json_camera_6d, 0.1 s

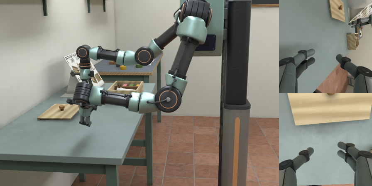R -283 13 1865, 2 97 24, 14 -24 96, 57, tips 0 -37 145, 12 37 147, -12 37 147. L -217 95 1517, -3 39 92, 27 -88 38, 50, tips 0 34 146, 12 -33 147, -12 -33 147. Base. Camera 563, -2 -97 -24
{"right": {"position": [-0.283, 0.013, 1.865], "rotation": [-0.990, -0.014, 0.143, 0.142, -0.241, 0.960], "gripper": 0.057, "thumb": [0.000, -0.037, 0.145], "index": [0.012, 0.037, 0.147], "middle": [-0.012, 0.037, 0.147]}, "left": {"position": [-0.217, 0.095, 1.517], "rotation": [-0.962, -0.262, 0.078, 0.272, -0.885, 0.379], "gripper": 0.050, "thumb": [0.000, 0.034, 0.146], "index": [0.012, -0.033, 0.147], "middle": [-0.012, -0.033, 0.147]}, "base": [0.000, 0.000, 0.000]}

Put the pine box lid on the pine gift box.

{"right": {"position": [-0.282, 0.012, 1.865], "rotation": [-0.990, -0.014, 0.143, 0.143, -0.242, 0.960], "gripper": 0.057, "thumb": [0.000, -0.037, 0.145], "index": [0.012, 0.036, 0.147], "middle": [-0.012, 0.036, 0.147]}, "left": {"position": [-0.216, 0.094, 1.517], "rotation": [-0.962, -0.262, 0.078, 0.272, -0.884, 0.379], "gripper": 0.050, "thumb": [0.000, 0.035, 0.146], "index": [0.012, -0.032, 0.147], "middle": [-0.012, -0.033, 0.147]}, "base": [0.008, -0.001, 0.000]}
